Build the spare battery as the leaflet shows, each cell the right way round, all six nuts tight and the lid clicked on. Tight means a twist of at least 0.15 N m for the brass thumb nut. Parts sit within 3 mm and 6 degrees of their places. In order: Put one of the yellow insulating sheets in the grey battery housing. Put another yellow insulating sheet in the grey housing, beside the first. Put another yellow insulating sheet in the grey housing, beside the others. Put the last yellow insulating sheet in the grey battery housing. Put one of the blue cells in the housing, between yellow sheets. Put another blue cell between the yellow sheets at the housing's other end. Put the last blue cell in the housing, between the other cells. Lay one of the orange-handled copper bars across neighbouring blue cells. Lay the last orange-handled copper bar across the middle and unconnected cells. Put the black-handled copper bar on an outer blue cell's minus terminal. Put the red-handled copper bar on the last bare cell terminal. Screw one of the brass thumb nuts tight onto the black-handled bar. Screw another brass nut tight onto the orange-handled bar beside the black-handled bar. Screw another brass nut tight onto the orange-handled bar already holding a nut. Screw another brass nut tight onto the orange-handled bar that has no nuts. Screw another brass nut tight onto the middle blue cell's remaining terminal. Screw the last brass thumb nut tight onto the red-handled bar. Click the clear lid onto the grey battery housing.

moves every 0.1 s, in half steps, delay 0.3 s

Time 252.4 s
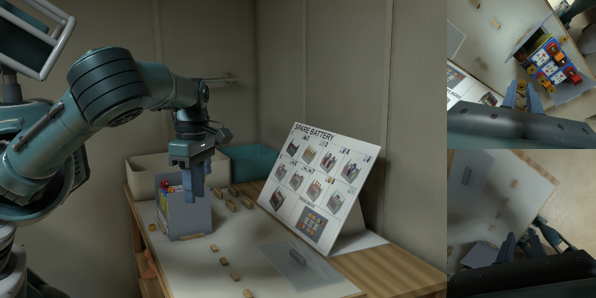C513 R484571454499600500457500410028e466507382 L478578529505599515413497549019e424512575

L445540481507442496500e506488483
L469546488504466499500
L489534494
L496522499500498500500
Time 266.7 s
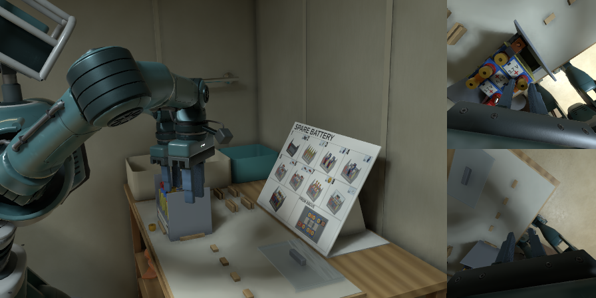C513 R484571454499600500457500410028e466507382 L461589524501600502459502409028e420533588

L500498500501392499500
L499500499500392500500e499488499
L499500499500392500500
L500500500500392500500
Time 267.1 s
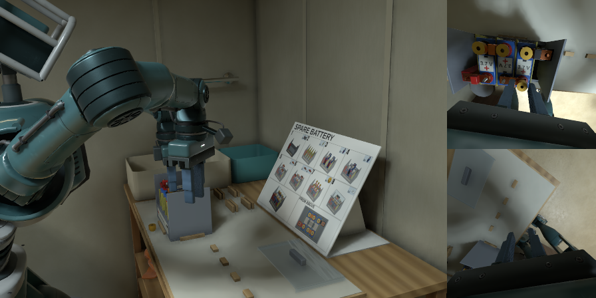C513 R484571454499600500457500410028e466507382 L461589524501600502539502408028e420532587

L500500500500390500500e497490500
L500500500500390500500
L501498499500392500500e499484496
L501498499500392500500
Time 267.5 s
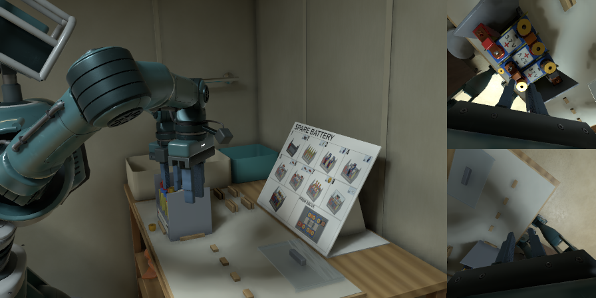C513 R484571454499600500457500410028e466507382 L461589524500600502590500457028e420530587

L500500500500392500500
L500500500500390500500e499484496
L500500500500390500500
L500500500500392500500
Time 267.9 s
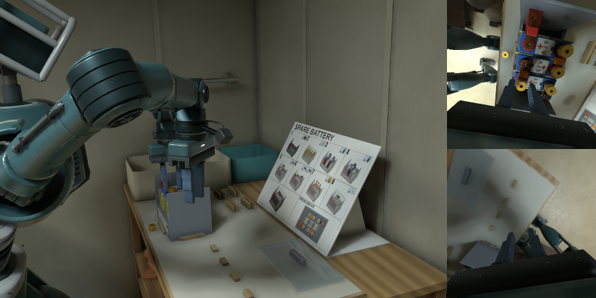C513 R484571454499600500457500410028e465507382 L461589524501600502592499539028e420527586

L499500499500392500500
L499500499500390500500e499484496
L500500500500390500500
L500500500500392500500e499480493
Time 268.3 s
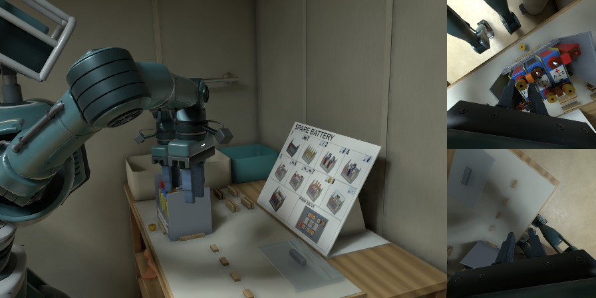C513 R484571454499600500457500410028e466507382 L461589524501600502524498597028e419524586

L501500499500392500500
L501500499500392500500
L500500500500392500500e497482494
L500500500500392500500
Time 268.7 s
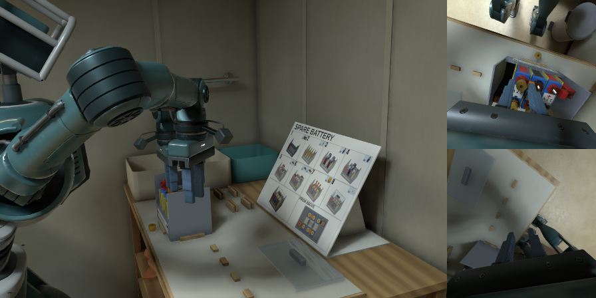C513 R484571454499600500457500410028e466507382 L461589524501600502444498583028e419519584

L499500499500390500500
L500500500500398500500e496480493
L500498500500438500500
L501498499500480500500
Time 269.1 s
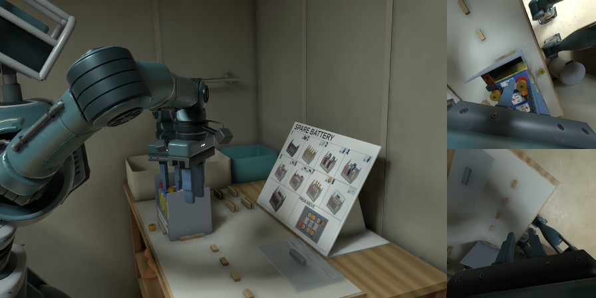C513 R484571454499600500457500410028e466507382 L461589524500600502401500514028e419516583

L500500500
L500502500500500500472
hold
L500500500
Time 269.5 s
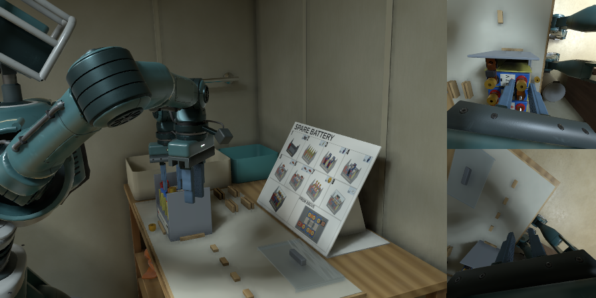C513 R484571454499600500457500410028e466507382 L461589524500600502401501486028e419514582

hold
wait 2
L500500500500546500500
L500500500500594500500
L501500501500608500500e500516508
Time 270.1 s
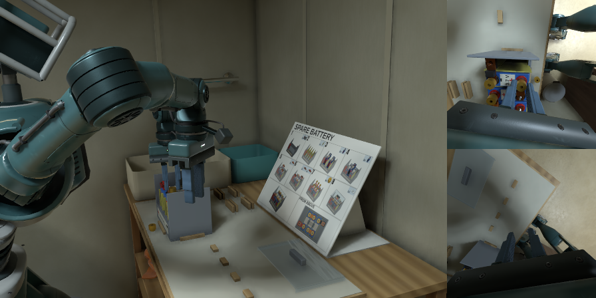C513 R484571454499600500457500410028e466507382 L461589524500600502401501486020e419514582

L501500501500608500500
L501500501500608500500
L501500501500610500500e501516507
L501500501500610500500
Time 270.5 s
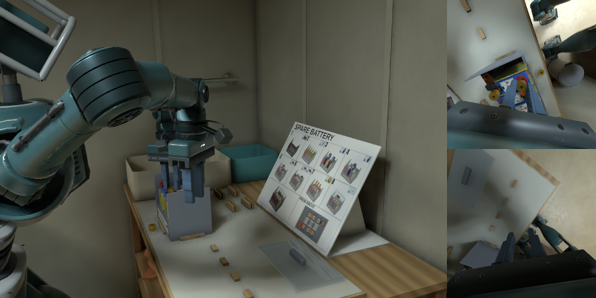C513 R484571454499600500457500410028e465507382 L461589524500600502413499550020e419518584

L501500501500610500500e501514504
L501500501500610500500
L503500500500608500500
L503500500500608500500e503512503
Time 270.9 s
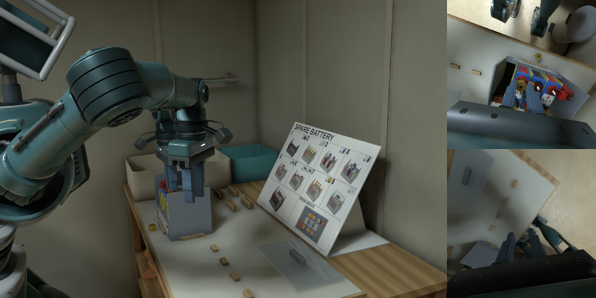C513 R484571454499600500457500410028e466507382 L461589524501600502479498598020e419522585

L503500500500610500500
L501500501500608500500
L501500501499608501500e500510503
L500500500499610501500
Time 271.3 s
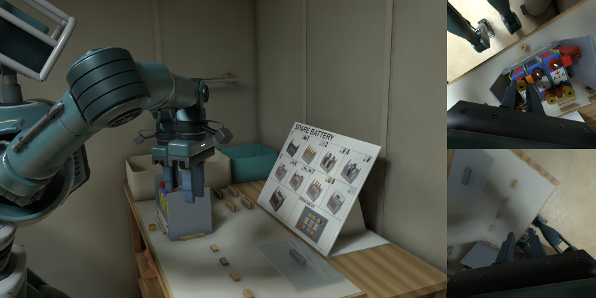C513 R484571454499600500457500410028e466507382 L461589524501600502558498581020e420525586

L500500500500610500500
L499500501500610500500e501510501
L499500501500610500500
L497500500501610501500
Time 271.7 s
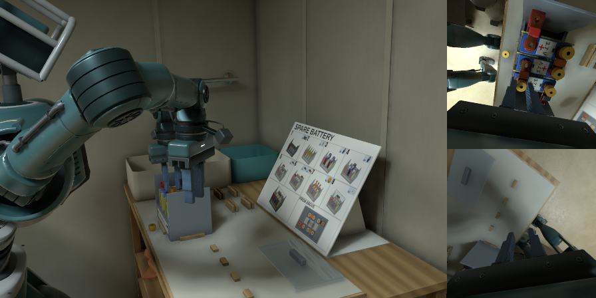C513 R484571454499600500457500410028e466507382 L461589524501600502599499511020e420528587

L497500500501608501500e501508501
L497500500500610503500
L496502501500610503500
L496502501501608501500e501504499
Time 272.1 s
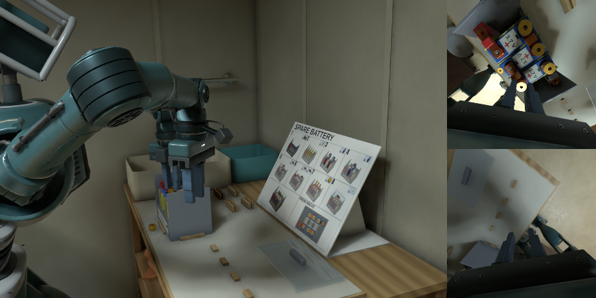C513 R484571454499600500457500410028e466507382 L462589524502600502575500434020e420531587

L496502501501608501500
L497502503503610503500
L497502503503604503514
L497502503503564500508
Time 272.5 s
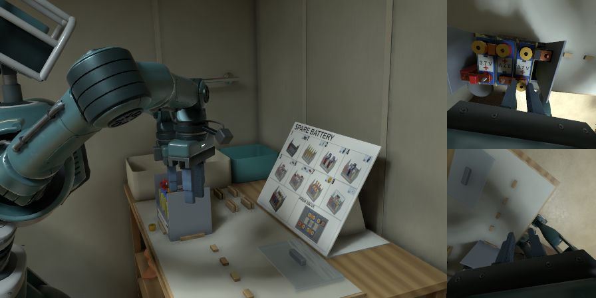C513 R484571454499600500457500410028e465507382 L462589524501600501502501400020e420533588

hold
hold
L500500500500500500500
hold
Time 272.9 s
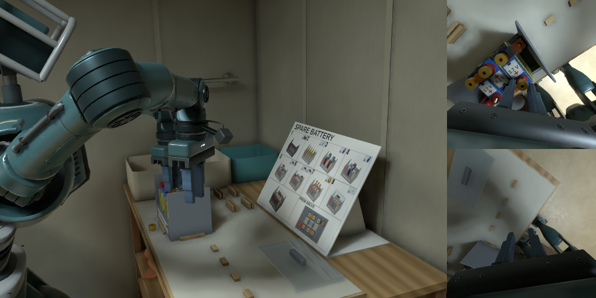C513 R484571454499600500457500410028e465507382 L461589524501600502445502416028e421535588

hold
L499498499500454500500e501488496
L499498499500408500500
L501498499500392500500
L501500499500392500500e500488497
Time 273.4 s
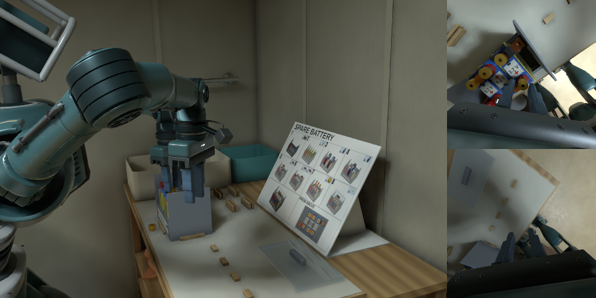C513 R484571454499600500457500410028e465507382 L461589524501600502449502414028e420534587

L500500500500390500500
L500500500500390500500
L500500500500392500500e499488499
L500500500501392499500
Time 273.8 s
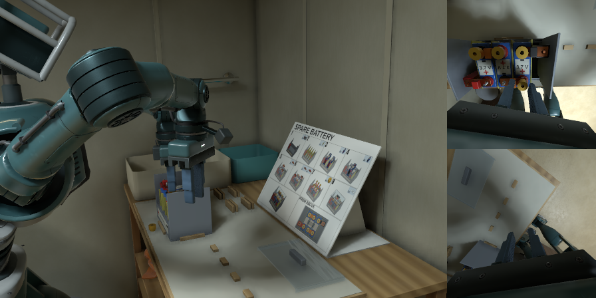C513 R484571454499600500457500410028e466507382 L461589524501600502528502404028e420531587

L500500500501390499500
L500500500500392500500e499490499
L500500500500392500500
L501500499500390500500e500482494
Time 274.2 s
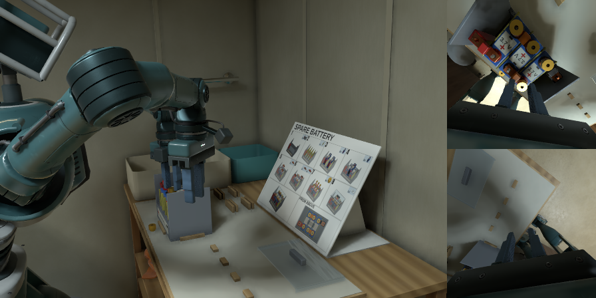C513 R484571454499600500457500410028e466507382 L461589524501600502590500456028e420529587

L500500497500390500500
L500498500500392500500
L500500500500392500500
L500500500500392500500e497484497
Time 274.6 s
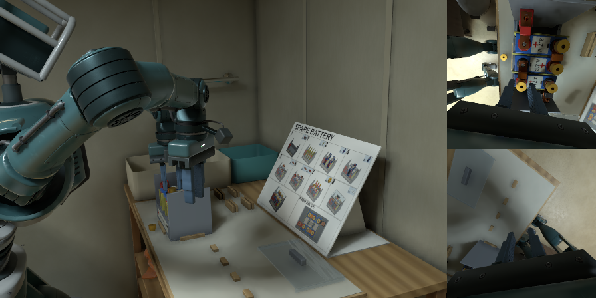C513 R484571454499600500457500410028e466507382 L461589524501600502593499537028e420526586

L500500500500390500500
L499500499500390500500
L501500499500392500500e499480493
L501498499500392500500
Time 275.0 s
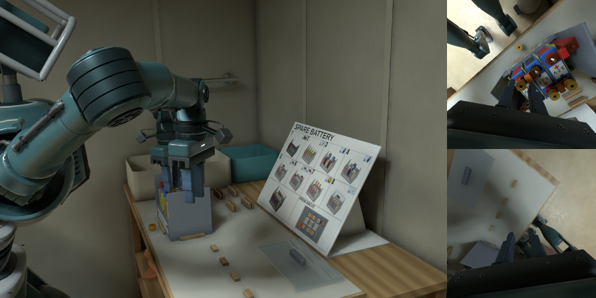C513 R484571454499600500457500410028e466507382 L461589524500600502535498594028e420523585

L499500499500392500500
L499500501500392500500
L500500500500390500500e497482494
L501500499500392500500
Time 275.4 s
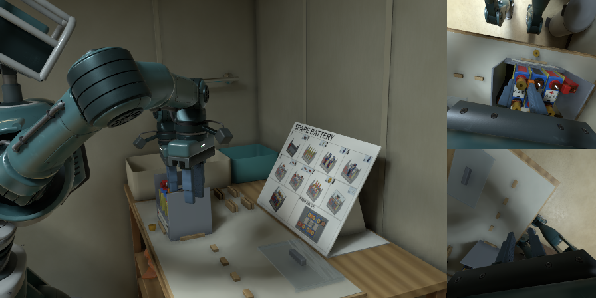C513 R484571454499600500457500410028e466507382 L461589524500600502454498589028e419520584

L501500499501392499500
L500502500501398499500e497480491
L499502499500436500500
hold
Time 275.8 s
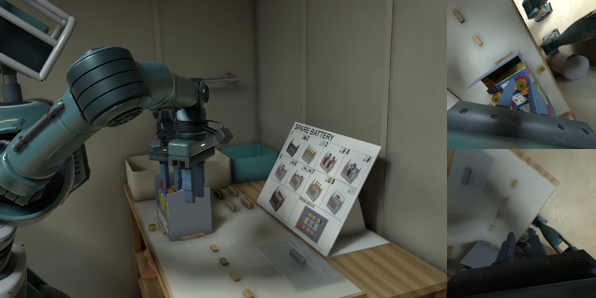C513 R484571454499600500457500410028e466507382 L461589524500600502403500526028e419516583

hold
L501498501500500500472
hold
L500500500
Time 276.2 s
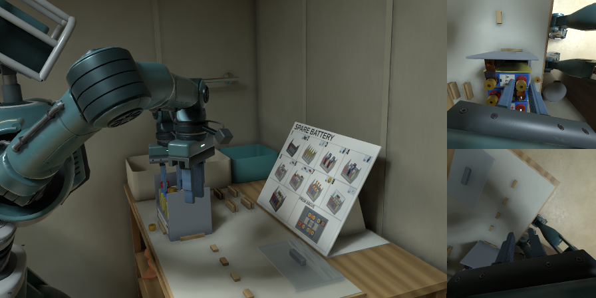C513 R484571454499600500457500410028e466507382 L461589524500600502401501488028e419514582

hold
hold
hold
L500500500499548499500
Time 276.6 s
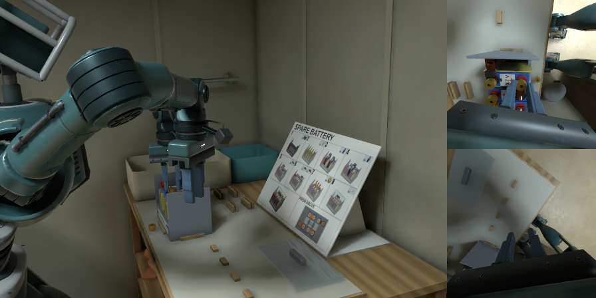C513 R484571454499600500457500410028e466507382 L461589524500600502401501487020e419514582

L500500500499594499500e500516508
L500502500500608500500
L501502501500608500500
L501502501500608500500e501516507
L501502501500610500500
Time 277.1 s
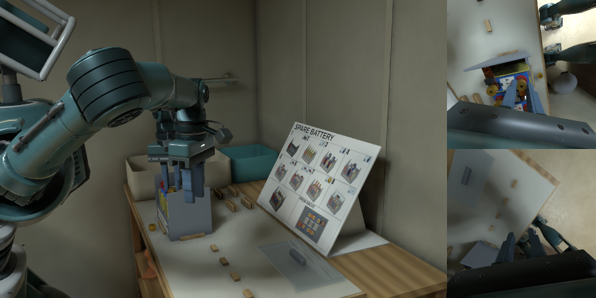C513 R484571454499600500457500410028e466507382 L461589524501600502405500533020e419517583

L501502501500610500500
L501502501500608500500e501514504
L501502501500608500500
L501502501500610500500
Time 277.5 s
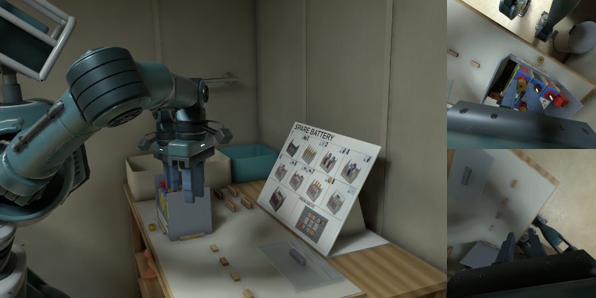C513 R484571454499600500457500410028e466507382 L461589524501600502461499592020e419522585

L500502503500610500500e501512504
L500502503500608500500
L501502501500608500500
L500502500500610500500e501512501
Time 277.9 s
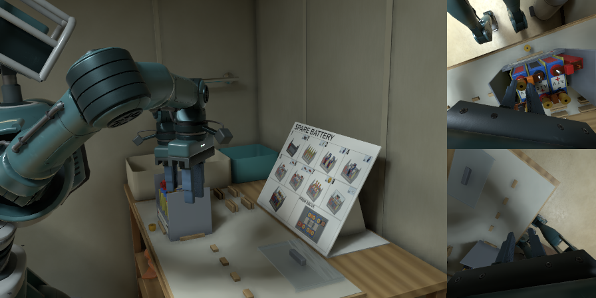C513 R484571454499600500457500410028e465507382 L461589524500600502532498595020e420524586

L499502501500610500500
L500502503500608500500
L499502501501610501500e503508500
L499502501501610501500
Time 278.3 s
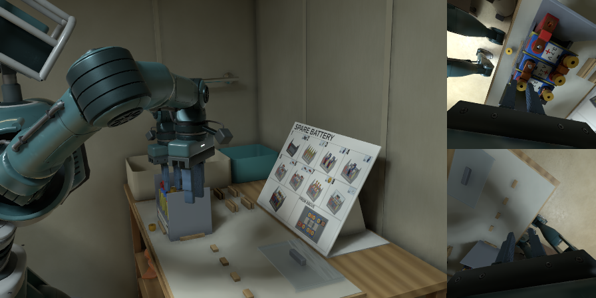C513 R484571454499600500457500410028e466507382 L461589524501600502592499540020e420527586

L499502501501610501500
L499502501500610503500e501508501
L499502501500608503500
L497502503501608501500
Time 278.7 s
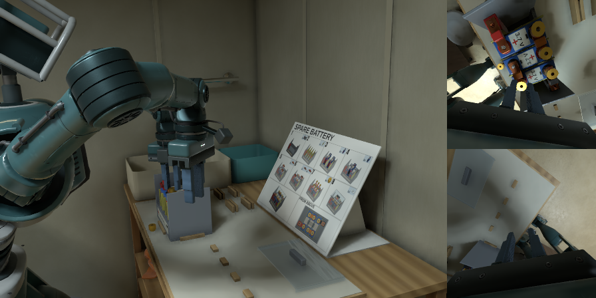C513 R484571454499600500457500410028e465507382 L461589524501600502586500449020e420530587

L497502503501610501500e501510501
L497502503501610501500
L497502503501610501500
L497502503501602501514e503504497
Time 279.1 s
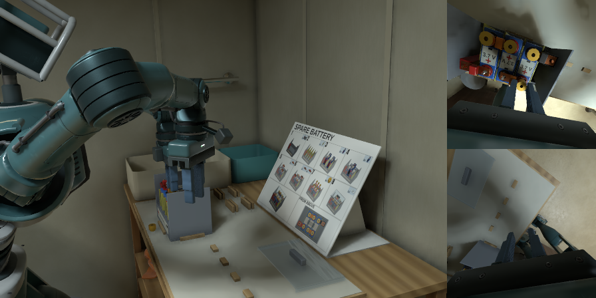C513 R484571454499600500457500410028e466507382 L461589524501600501521501402020e420532588

L499502501503562500508
L500502500503522500500
hold
hold
